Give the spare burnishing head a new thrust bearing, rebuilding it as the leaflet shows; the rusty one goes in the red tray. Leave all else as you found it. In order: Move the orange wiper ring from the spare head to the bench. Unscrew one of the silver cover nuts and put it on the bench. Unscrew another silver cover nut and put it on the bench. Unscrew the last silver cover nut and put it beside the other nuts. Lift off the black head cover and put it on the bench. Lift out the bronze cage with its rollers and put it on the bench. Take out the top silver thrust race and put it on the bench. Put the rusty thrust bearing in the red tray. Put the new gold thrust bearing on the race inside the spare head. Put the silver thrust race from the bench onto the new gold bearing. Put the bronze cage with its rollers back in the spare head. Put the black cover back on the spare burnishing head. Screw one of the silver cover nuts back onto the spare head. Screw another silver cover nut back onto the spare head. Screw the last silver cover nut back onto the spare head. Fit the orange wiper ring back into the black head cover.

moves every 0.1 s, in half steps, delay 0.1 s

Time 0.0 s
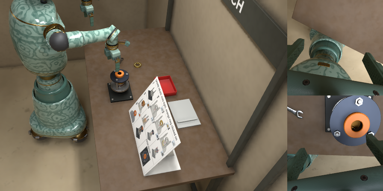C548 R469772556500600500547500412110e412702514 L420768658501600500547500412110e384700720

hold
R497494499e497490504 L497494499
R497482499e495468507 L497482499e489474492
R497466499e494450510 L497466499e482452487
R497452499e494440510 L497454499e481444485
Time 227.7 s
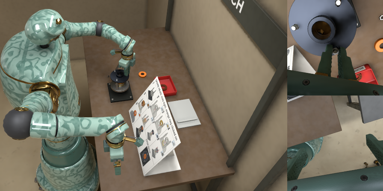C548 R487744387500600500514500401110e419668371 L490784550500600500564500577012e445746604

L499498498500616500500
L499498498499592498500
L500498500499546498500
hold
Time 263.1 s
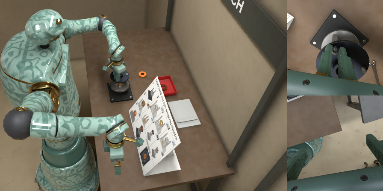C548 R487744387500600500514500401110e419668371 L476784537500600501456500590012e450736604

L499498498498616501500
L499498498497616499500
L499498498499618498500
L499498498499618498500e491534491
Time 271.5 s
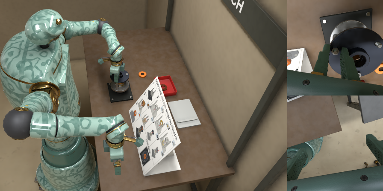C548 R487744387500600500514500401110e419668371 L475784537500600500495500600020e449738604

L500498500500384500500
L498498501500384500500
L498500501501382502500
L498500501501382502500e504478500
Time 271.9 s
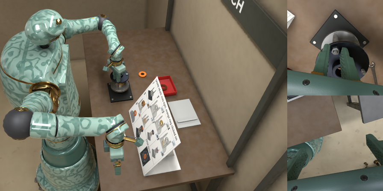C548 R487744387500600500514500401110e419668371 L475784537500600500420500560020e450731605

L499498498500384500500
L499498498500384500500
L498500501500384500500
L498500501500384500500
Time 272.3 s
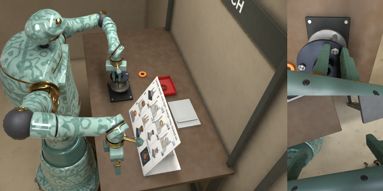C548 R487744387500600500514500401110e419668371 L475784537500600500403500477020e451726605

L500498500501384502500e504480500
L500498500501382502500
L500500500500382500500
L500498500500384500500
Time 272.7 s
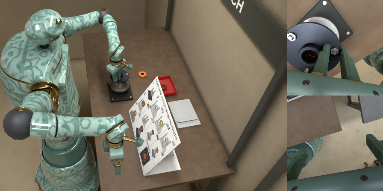C548 R487744387500600500514500401110e419668371 L476784537500600500455500411020e452721605

L498498501500384500500
L498498501500384500500
L499500498500392500489e502482499
L499500498500432500500
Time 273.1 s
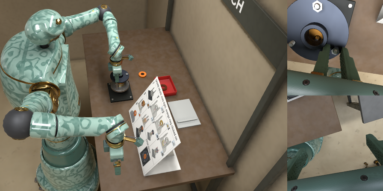C548 R487744387500600500514500401110e419668371 L476784537500600500539500408020e453716604

L498500501500474500500
hold
L500500500500508500494
L500500500500548500494
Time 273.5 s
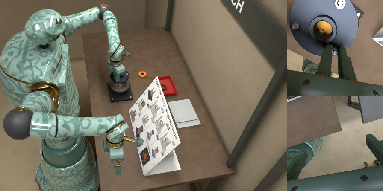C548 R487744387500600500514500401110e419668371 L475784537500600500557500418012e453715604

L500500500500590500500
L500500500500608500500
L500500500500612500500
L499500498500612500500e496532502
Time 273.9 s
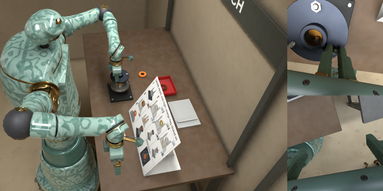C548 R487744387500600500514500401110e419668371 L475784537500600500495500400012e453719605

L499500498500612500500
L499500498498612501500
L499500498498612501500
L499500498498612501500
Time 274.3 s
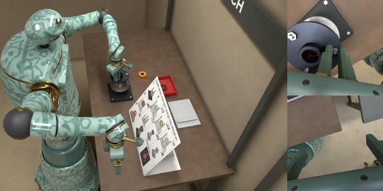C548 R487744387500600500514500401110e419668371 L475784537500600500423500437012e452725605

L499500498498612501500
L499500498498612501500
L499500498498612501500
L499500498498612501500e495532498
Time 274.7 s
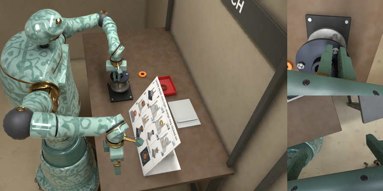C548 R487744387500600500514500401110e419668371 L476784537500600500401500515012e451729605

L499500498498612501500
L499500498497612499500
L499500498497612499500
L499500498500612500500
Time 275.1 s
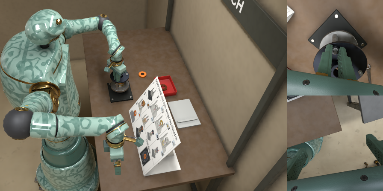C548 R487744387500600500514500401110e419668371 L476785537500600500445500584012e450735604

L499500498500612500500e495530494
L499498498500612500500
L497498499499608498500
L497498499497582499500
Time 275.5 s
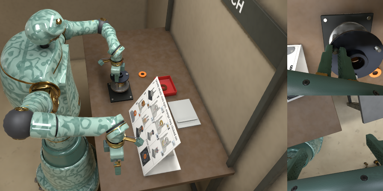C548 R487744387500600500514500401110e419668371 L476785537500600501525499597012e449741603

L497498499498556501500
L497498499500542500500
L497498499500540500500e497516495
L497498499500540500500
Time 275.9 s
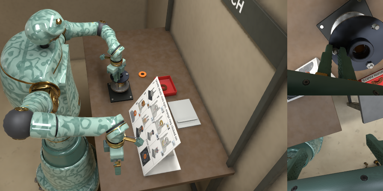C548 R487744387500600500514500401110e419668371 L476785537500600500562500578012e448744602

L500498500500540500500
L500498500500526500500
hold
hold
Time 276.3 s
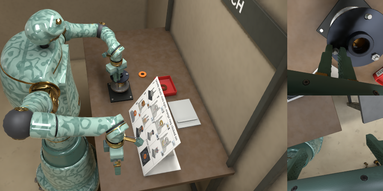C548 R487744387500600500514500401110e419668371 L476785537500600500578500563012e448746602

L500498500500502500515
L500498500500502500508
hold
hold
hold
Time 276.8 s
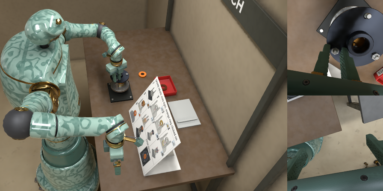C548 R487744387500600500514500401110e419668371 L476784537500600500578500563020e448745602

L498500501
hold
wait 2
L499486498
L498472501500498500500
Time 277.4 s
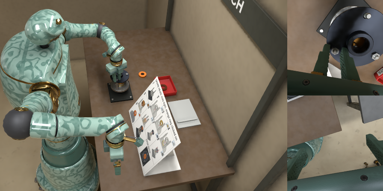C548 R487744387500600500514500401110e419668371 L476784537500600500578500562020e448745602

L502460513500484500500
L506458526500464500505
L510472542500432500500
L513490554500404500497
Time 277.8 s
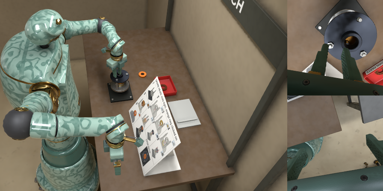C548 R487744387500600500514500401110e419668371 L477776542500600500558500582025e447736607

L516496559500390500500e466474539
L515496562500388500500
L515498562501388502500
L515498562501388502500
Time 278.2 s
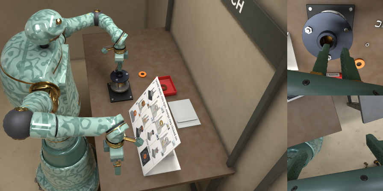C548 R487744387500600500514500401110e419668371 L480776555500600500478500598022e440730615

L517498561500388500500
L516498559502388499500
L514502560502388499500
L513508558500388500500
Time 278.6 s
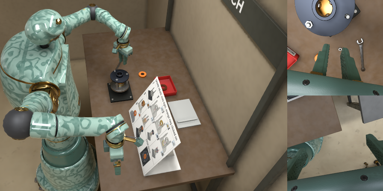C548 R487744387500600500514500401110e419668371 L484776568500600500413500549022e433725620

L513520554500388500500
L513532549501388502500
L511544539501388502500
L508552530500388500500
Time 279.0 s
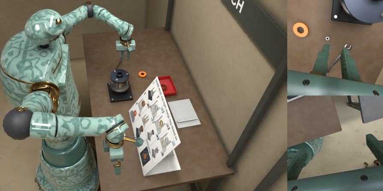C548 R487744387500600500514500401110e419668371 L486782579500600500406500467022e429724622

L505556524502390499500
L505556524502390499500
L505556524500388500500
L504556522500388500500
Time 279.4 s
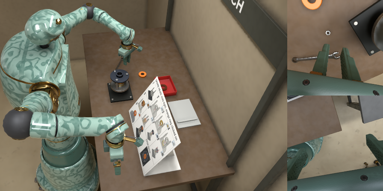C548 R487744387500600500514500401110e419668371 L488795584500600500461500408022e428727622

L504556521500398500500
L504556518500412500500
L503548510500446500500
L500534504
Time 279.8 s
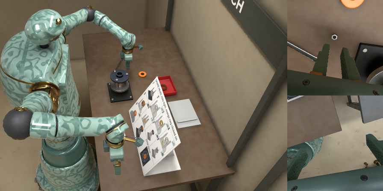C548 R487744387500600500514500401110e419668371 L489807588499600500522500402022e428731621

L498516501
L500504500
L500500500
hold
L500502500
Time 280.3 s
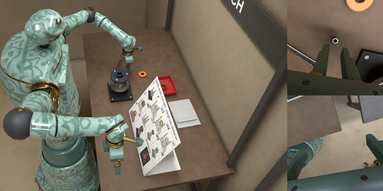C548 R487744387500600500514500401110e419668371 L489809588500600500523500403022e428732621

L499512498
L499524498502504499500
L500536500
L500546500499502498500
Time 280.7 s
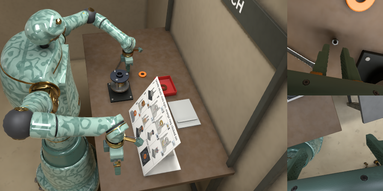C548 R487744387500600500514500401110e419668371 L489813588500600500521500402022e429735620

L500542500
L500530500
L500514500
L498504501
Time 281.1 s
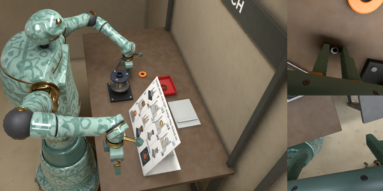C548 R487744387500600500514500401110e419668371 L489821588500600500520500402022e430738619

hold
L500500500500500500485
L500500500
hold
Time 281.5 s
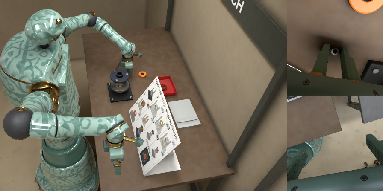C548 R487744387500600500514500401110e419668371 L489821588500600500520500402012e430738619

hold
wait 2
L500486500
L500470500
L496444497
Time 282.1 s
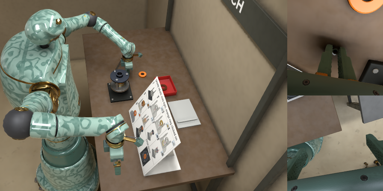C548 R487744387500600500514500401110e419668371 L489819588501600500520500402012e429737619

L494424492501498502500
L488410479501486502500
L480404465501472502500
L474404457499466503500
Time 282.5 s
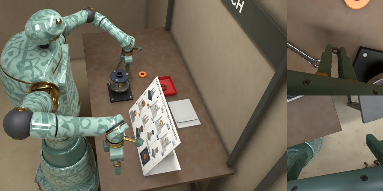C548 R487744387500600500514500401110e419668371 L487803585501600500527500404012e427729622

L474406453499464503500
L472408449501462502500
L469414446501462502500
L463434434499464503500
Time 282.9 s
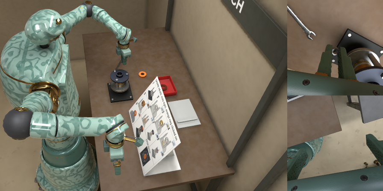C548 R487744387500600500514500401110e419668371 L482783575501600501552500415012e428720623

L458458425498466501500
L459482427500470500500
L464500435501474502500
L477510458499484503500
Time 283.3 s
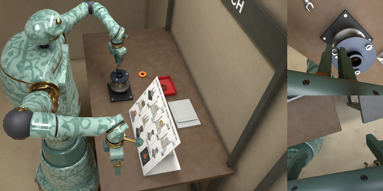C548 R487744387500600500514500401110e419668371 L473775560501600501571500430012e435716619

L488514479498492501500
L495512494
hold
hold
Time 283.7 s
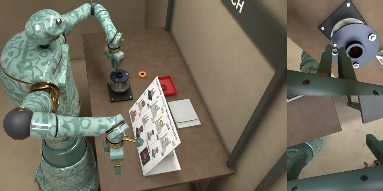C548 R487744387500600500514500401110e419668371 L471778556500600500575500434012e436717618

hold
L500500500
L500504500
L498508501
L498510501
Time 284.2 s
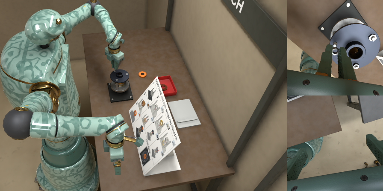C548 R487744387500600500514500401110e419668371 L471779555500600500575500434012e436718618

L500510500
L500510500
L500510500
L498510501
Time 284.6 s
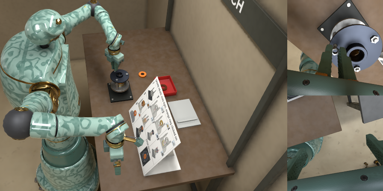C548 R487744387500600500514500401110e419668371 L471781556500600500575500434012e436719618

L498510501
L500510500
L500508500
L500508500
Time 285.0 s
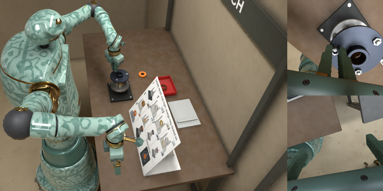C548 R487744387500600500514500401110e419668371 L471783556500600500575500434012e436720618

hold
hold
hold
L500502500500548500500
L500502500500598500500
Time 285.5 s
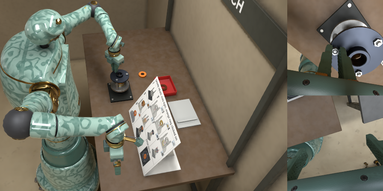C548 R487744387500600500514500401110e419668371 L471784556500600500572500431012e436721618

L499502498500616500500
L499502498498618501500
L499502498498618501500
L499502498500618500500
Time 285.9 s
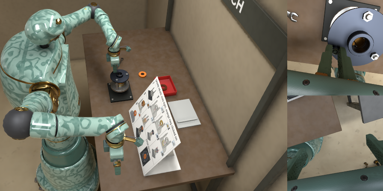C548 R487744387500600500514500401110e419668371 L471784556500600500496500400012e436724618

L499502498500618500500
L499502498498618501500
L499502498498618501500
L499502498500618500500
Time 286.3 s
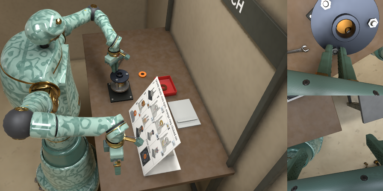C548 R487744387500600500514500401110e419668371 L471784556500600500421500439012e435727618

L499502498500618500500
L498502496498620501500
L498502496498618501500
L498502496498618501500
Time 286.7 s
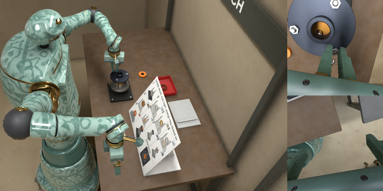C548 R487744387500600500514500401110e419668371 L471784556500600501402500522012e435731618

L498502496497618499500
L498502496498618501500
L498502496498618501500e496528496
L498502496498620501500
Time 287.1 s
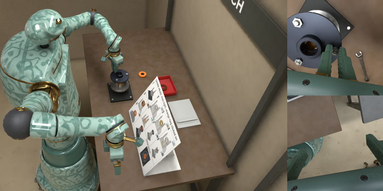C548 R487744387500600500514500401110e419668371 L471784556500600501454500589012e434735617

L498502496498620501500
L499502498497618499500
L499502498497618499500
L499502498498618501500
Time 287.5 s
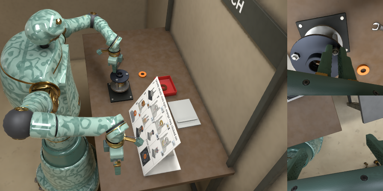C548 R487744387500600500514500401110e419668371 L471784556500600500538500592012e433740616

L499502498500618500500e496528491
L499502498500610500500
L499502498498570501500
L499502498498526501500
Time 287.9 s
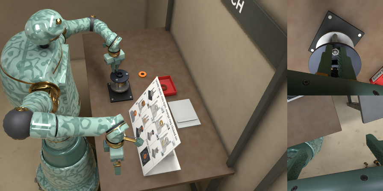C548 R487744387500600500514500401110e419668371 L471784556500600501593499536012e433744615

hold
hold
L500500500500500500500
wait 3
L500500500500500500515
L500500500500500500508
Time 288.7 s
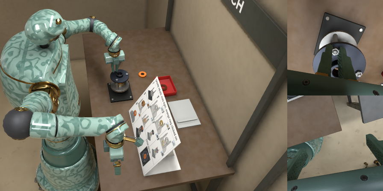C548 R487744387500600500514500401110e419668371 L471784556500600500595500532012e432744615

hold
hold
L500498500500482500500
L497500499500438500500
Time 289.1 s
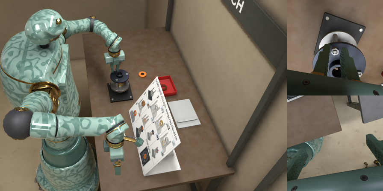C548 R487744387500600500514500401110e419668371 L471784556500600500594500533020e433744615

L497500499500400500500
L500498500500386500500
L500498500500384500500
L498500501500384500500
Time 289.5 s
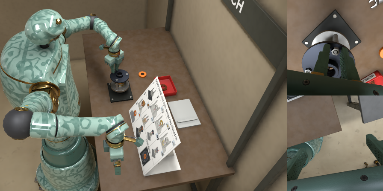C548 R487744387500600500514500401110e419668371 L471784556500600500549500587020e433738616

L498500501500384500500e502486504
L500498500500382500500
L499498498500382500500
L499498498500384500500
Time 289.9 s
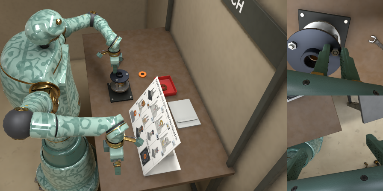C548 R487744387500600500514500401110e419668371 L471784556500600500464500593020e434735617

L500498500501384502500
L498498501501384502500
L498500501500384500500
L500500500500384500500
